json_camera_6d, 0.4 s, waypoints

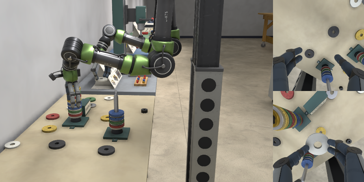R -190 -81 1568, 1 96 30, 64 -23 73, 46, tips 0 -33 145, 12 31 146, -12 31 147. L -271 40 1217, 1 96 29, -45 -26 86, 84, tips 0 51 146, 12 -50 147, -12 -50 147. Base. Camera 631, -1 -96 -29
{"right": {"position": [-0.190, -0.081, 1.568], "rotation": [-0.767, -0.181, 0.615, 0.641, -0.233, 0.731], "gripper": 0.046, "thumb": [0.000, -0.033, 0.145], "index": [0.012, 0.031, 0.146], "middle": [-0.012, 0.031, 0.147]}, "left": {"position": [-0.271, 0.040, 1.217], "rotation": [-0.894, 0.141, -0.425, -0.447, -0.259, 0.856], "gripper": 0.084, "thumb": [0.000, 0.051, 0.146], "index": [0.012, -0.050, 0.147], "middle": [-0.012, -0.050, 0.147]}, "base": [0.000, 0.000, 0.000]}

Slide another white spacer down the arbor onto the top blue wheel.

{"right": {"position": [-0.127, -0.052, 1.416], "rotation": [-0.944, -0.084, 0.320, 0.331, -0.274, 0.903], "gripper": 0.031, "thumb": [0.000, -0.021, 0.142], "index": [0.012, 0.024, 0.145], "middle": [-0.012, 0.019, 0.145]}, "left": {"position": [-0.271, 0.040, 1.217], "rotation": [-0.894, 0.141, -0.425, -0.447, -0.259, 0.856], "gripper": 0.084, "thumb": [0.000, 0.051, 0.146], "index": [0.012, -0.050, 0.147], "middle": [-0.012, -0.050, 0.147]}, "base": [0.000, 0.000, 0.000]}
